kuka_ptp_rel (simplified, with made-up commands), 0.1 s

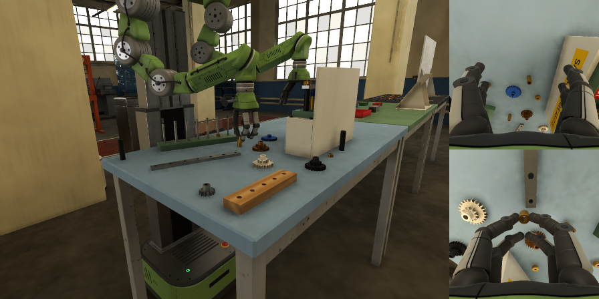R joints -25 -16 52 73 126 140 -7, 429 -35 931, 0 0 -100, -93 36 0, 13, tips 19 -14 147, 18 15 147, -18 9 144, -18 -8 145. L joints 28 -30 83 61 118 151 -90, 405 368 1012, 0 0 -100, 100 1 0, 126, tips 18 74 147, 18 -74 147, -18 -74 147, -18 74 147. Torso joints 807. Base. Camera 965 -683 1118, -68 68 -27, 72 70 -3

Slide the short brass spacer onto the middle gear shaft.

R: PTP_REL {A1 -1.23, A2 -4.16, A3 3.41, A4 2.17, A5 -2.44, A6 3.10, A7 -1.22}
R: GRIP(0.0)
R: SET_middle({middle_x 0.0, middle_y 2.1, middle_z 0.2})
R: SET_ring({ring_x 0.0, ring_y -1.8, ring_z 0.1})
L: PTP_REL {A1 -0.02, A2 0.07, A3 -0.04, A4 -0.05, A5 0.00, A6 -0.01, A7 0.02}
